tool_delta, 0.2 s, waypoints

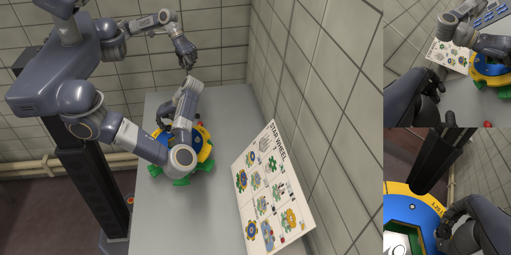R -160 806 852, -2 100 -1, -97 -1 23, 23, tips 15 26 125, 24 63 126, 6 63 126, -10 40 66, -22 39 59. L -71 660 1054, 11 98 -18, -50 21 84, 22, tips 16 -21 106, 17 -73 108, 6 -44 74, -10 -40 66, -22 -39 60. Base. Camera 974, -5 69 72, 100 7 0

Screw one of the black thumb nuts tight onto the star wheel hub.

R499500500500500576481t504535485i497483493m499481491r500500495l501500497 L500499500500500499501t500500500i500500500m500500500r500500499l500500500 B500500500
